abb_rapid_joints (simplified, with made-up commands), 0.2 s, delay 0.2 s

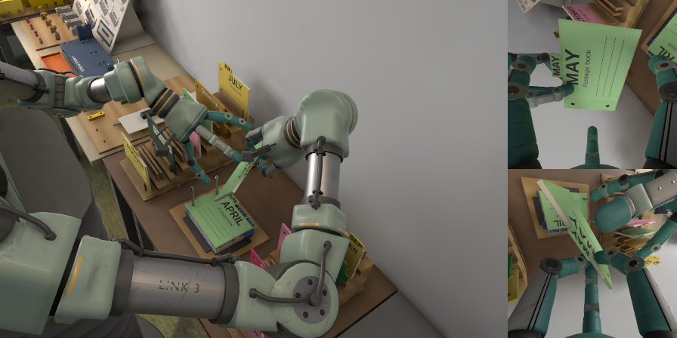R joints 61 32 -52 93 124 -105 25, 519 -83 272, -7 57 -82, 53 72 45, 1, tips 0 -7 144, 11 6 146, -5 1 145. L joints 35 25 -46 125 62 -79 54, 480 -33 257, 47 -70 -54, -57 22 -79, 142, tips 0 85 145, 73 -43 145, -74 -43 145. Torso joints 481. Base. Camera 136 -542 870, 43 53 -73, 81 -58 5
T_ROB_R: MoveAbsJ [61.4,32.4,-51.7,92.5,124.3,-105.2,25.1], v10, fine, tool0;
T_ROB_R: g_MoveTo 0.6;
T_ROB_R: Set_thumb [0.0,-7.5,144.4];
T_ROB_R: Set_index [10.7,5.5,145.5];
T_ROB_R: Set_middle [-5.3,1.3,144.7];
T_ROB_L: MoveAbsJ [34.9,24.6,-46.4,125.0,61.5,-78.8,54.1], v10, fine, tool0;
T_ROB_L: g_MoveTo 142.1;
T_ROB_L: Set_thumb [0.0,84.6,144.7];
T_ROB_L: Set_index [73.1,-43.1,145.3];
T_ROB_L: Set_middle [-74.0,-42.5,144.9];
Set_torso [480.6];
Set_base [0.0,0.0,0.0];

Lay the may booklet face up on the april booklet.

T_ROB_R: MoveAbsJ [61.2,32.5,-51.7,92.6,124.4,-105.2,25.0], v10, fine, tool0;
T_ROB_R: g_MoveTo 25.6;
T_ROB_R: Set_thumb [0.0,13.8,130.1];
T_ROB_R: Set_index [-19.7,-11.5,120.9];
T_ROB_R: Set_middle [22.8,-13.6,119.7];
T_ROB_L: MoveAbsJ [34.5,24.5,-46.3,124.5,61.1,-77.5,52.6], v10, fine, tool0;
T_ROB_L: Set_thumb [0.0,84.3,145.3];
T_ROB_L: Set_index [72.4,-42.6,145.8];
T_ROB_L: Set_middle [-73.7,-42.1,145.0];
Set_base [0.2,-0.1,0.0];
